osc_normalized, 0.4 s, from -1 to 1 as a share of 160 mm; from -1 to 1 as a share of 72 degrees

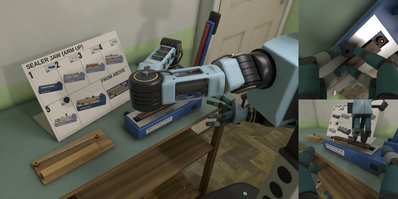R 206 196 92, 56 83 -2, 83 -56 1, 112, tips 19 -66 131, 19 66 131, -19 66 131, -19 -66 131. L 343 317 84, 0 0 -100, -51 -86 0, 18, tips 19 16 130, 19 -18 130, -19 -7 126, -19 5 126. Base. Camera -430 750 757, 71 -33 -62, -39 -92 4

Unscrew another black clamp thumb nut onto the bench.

[0.000, 0.000, 0.000, 0.000, 0.000, 0.000, -1.00, 0.000, 0.000, 0.000, 0.000, 0.000, 0.000, 0.000, 0.000, 0.000, 0.000, 0.000, 0.000, -0.007, -0.057, 0.001, 0.001, 0.000, 0.404, 0.94, 0.000, 0.007, 0.003, 0.000, 0.000, 0.000, 0.000, -0.005, 0.009, 0.000, 0.003, 0.010, 0.000, 0.000, 0.000]
